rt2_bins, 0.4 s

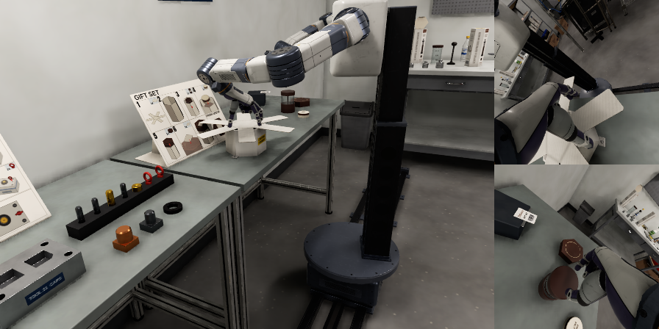R 365 -460 979, 1 0 -100, -26 -96 0, 27, tips 15 18 125, 15 76 125, 6 44 74, -10 40 66, -21 39 59. L 429 307 972, 1 -12 -99, 96 29 -3, 94, tips 15 7 124, 24 -101 125, 6 -101 125, -10 -40 66, -21 -39 59. Base. Camera 114 1513 1327, 23 -89 -39, -97 -23 -5

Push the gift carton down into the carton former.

0 128 128 128 128 128 128 184 128 128 128 128 128 128 128 128 128 128 128 128 128 128 128 144 106 141 141 89 156 6 128 128 128 128 128 128 128 128 128 128 128 128 128 128 128 128 128 128
